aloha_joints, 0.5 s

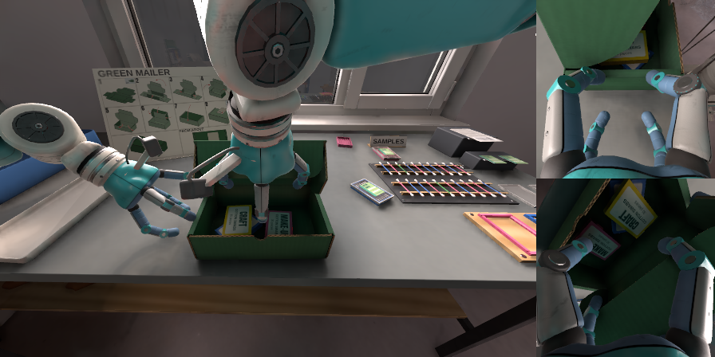R joints 81 19 -84 108 51 -89 107, 400 8 869, 44 1 -90, 90 0 44, 101, tips 0 -56 123, 56 0 123, 0 59 123, -56 0 124. L joints 35 54 -52 103 95 -51 79, 407 155 796, 2 -70 -71, -72 -50 48, 66, tips 0 40 123, 40 0 123, 0 -39 123, -40 0 123. Torso joints 433. Base. Head 0 35. Camera 164 0 1043, 82 0 -57, 0 -100 0
[0.604, 0.937, -0.904, 1.792, 1.650, -0.889, 1.371, 0.52, 0.000, 0.040, 0.123, 0.040, 0.000, 0.123, 0.000, -0.039, 0.123, -0.040, 0.000, 0.123, 1.407, 0.337, -1.466, 1.892, 0.895, -1.557, 1.875, 0.80, 0.000, -0.056, 0.123, 0.056, 0.000, 0.123, 0.000, 0.059, 0.123, -0.056, 0.000, 0.124, 0.433, 0.000, 0.000, 0.000, -0.001, 0.611]

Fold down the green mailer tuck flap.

[0.611, 0.927, -0.924, 1.778, 1.641, -0.908, 1.384, 0.53, 0.000, 0.040, 0.123, 0.021, 0.000, 0.120, 0.000, -0.039, 0.123, -0.040, 0.000, 0.123, 1.448, 0.371, -1.366, 1.869, 1.049, -1.577, 1.785, 0.67, 0.000, -0.056, 0.123, 0.055, 0.000, 0.123, 0.000, 0.049, 0.124, -0.055, 0.000, 0.123, 0.433, 0.000, 0.000, 0.000, -0.001, 0.611]
